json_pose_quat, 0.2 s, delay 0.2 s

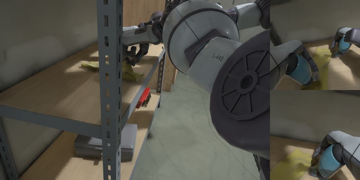R 687 -274 485, 38 38 -84, 92 -16 34, 16, tips 21 32 153, 23 84 155, 8 55 93. L 561 -173 509, 23 -33 -92, -96 -21 -17, 0, tips 21 -47 152, 26 -65 154, 9 -56 78. Camera 359 517 757, 22 -86 -45, -96 -27 4
{"right": {"position": [0.687, -0.274, 0.485], "rotation": [0.013, -0.710, -0.646, -0.279], "gripper": 0.016, "thumb": [0.021, 0.032, 0.153], "index": [0.023, 0.084, 0.155], "middle": [0.008, 0.055, 0.093]}, "left": {"position": [0.561, -0.173, 0.509], "rotation": [0.054, 0.754, -0.624, 0.199], "gripper": 0.000, "thumb": [0.021, -0.047, 0.152], "index": [0.026, -0.065, 0.154], "middle": [0.009, -0.056, 0.078]}}

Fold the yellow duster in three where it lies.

{"right": {"position": [0.687, -0.274, 0.481], "rotation": [0.013, -0.709, -0.645, -0.283], "gripper": 0.017, "thumb": [0.021, 0.033, 0.153], "index": [0.022, 0.084, 0.155]}, "left": {"position": [0.562, -0.173, 0.511], "rotation": [0.059, 0.753, -0.623, 0.202], "thumb": [0.023, -0.060, 0.148], "index": [0.027, -0.053, 0.149], "middle": [0.009, -0.056, 0.079]}}
